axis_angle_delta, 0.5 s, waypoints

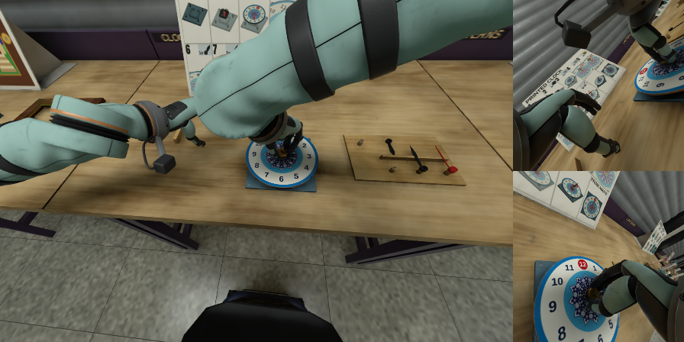R 510 -10 43, 0 0 -100, 65 -76 0, 16, tips 12 25 104, 20 53 105, 6 55 105. L 549 154 62, 36 -19 -91, -82 41 -41, 60, tips 13 -3 104, 18 -75 105, 4 -75 105. Base. Camera 271 11 331, 54 8 -84, 10 -99 -4

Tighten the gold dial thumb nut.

right position: 0.0 -0.2 0.2; rotation: -0.01 0.02 1.00 5.0; gripper: 2.0; thumb: 0.0 -0.2 0.0; index: 0.0 0.3 0.0; middle: 0.0 0.3 0.0
left position: 0.0 0.0 0.0; rotation: 0.07 -0.06 1.00 0.5; gripper: 6.0; thumb: 0.0 0.0 0.0; index: 0.0 0.0 0.0; middle: 0.0 0.1 0.0
base: 0.0 0.0 0.0
